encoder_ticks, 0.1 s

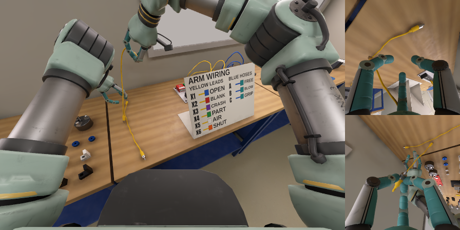R joints 115 4 -85 69 -102 80 86, 588 146 342, 37 49 -79, -78 62 2, 6, tips 0 -15 146, 6 7 142, -5 7 142. L joints 113 -7 128 72 50 94 -70, 623 290 112, 18 -38 -91, 96 26 9, 45, tips 0 31 146, 27 -15 147, -26 -16 147. Torso joints 321. Base. Head 0 46. Camera 108 1 507, 69 0 -72, 0 -100 0
3354,2091,1079,2834,884,2957,3024,6,0,-15,146,6,7,142,-5,7,142,3333,1964,3505,2867,2616,3118,1247,45,0,31,146,27,-15,147,-26,-16,147,321,0,0,2048,2049,2570

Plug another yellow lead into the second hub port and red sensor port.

3356,2084,1086,2817,883,2944,3008,7,0,6,133,-12,-7,127,12,-7,127,3330,1965,3505,2863,2618,3118,1250,45,0,30,146,27,-15,147,-26,-16,146,321,0,0,2048,2049,2570
